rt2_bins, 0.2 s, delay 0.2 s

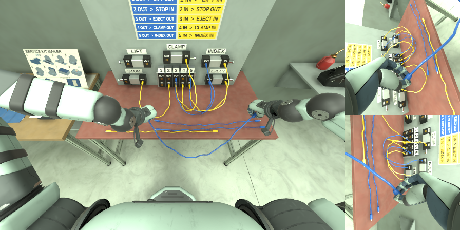R 464 -382 1079, 17 -42 -89, 87 49 -7, 8, tips 12 28 105, 20 48 105, 6 49 105, -9 36 47. L 436 110 1087, 35 29 -89, -64 77 0, 8, tips 11 -28 105, 20 -49 106, 7 -49 106, -9 -36 46. Base. Head 0 54. Camera 126 -3 1547, 58 0 -81, 0 -100 0

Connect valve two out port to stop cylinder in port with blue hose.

0 118 181 129 126 130 172 254 128 128 128 128 128 128 128 128 128 128 128 128 128 128 128 128 128 128 255 128 128 128 128 128 128 128 128 128 128 128 128 128 128 128 128 128
